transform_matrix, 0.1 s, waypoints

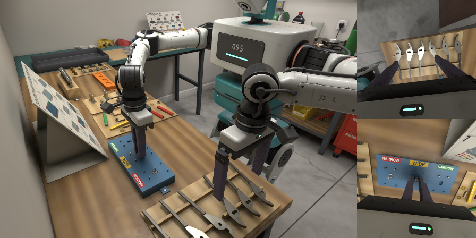R 539 -19 50, 0 0 -100, 0 -100 0, 18. L 420 288 108, -1 0 -100, 100 -1 -1, 128. Base. Camera 763 508 521, -50 -69 -53, -81 58 1
right matrix: 1.000 -0.003 -0.002 0.539 -0.003 -1.000 0.001 -0.019 -0.002 -0.001 -1.000 0.050; gripper: 0.018
left matrix: 0.005 1.000 -0.007 0.420 1.000 -0.005 0.002 0.288 0.002 -0.007 -1.000 0.108; gripper: 0.128
base: 0.000 0.000 0.000

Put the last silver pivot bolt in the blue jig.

right matrix: 1.000 -0.008 0.003 0.539 -0.008 -1.000 -0.001 -0.027 0.003 0.001 -1.000 0.068
left matrix: 0.005 1.000 -0.007 0.421 1.000 -0.005 0.002 0.288 0.002 -0.007 -1.000 0.108
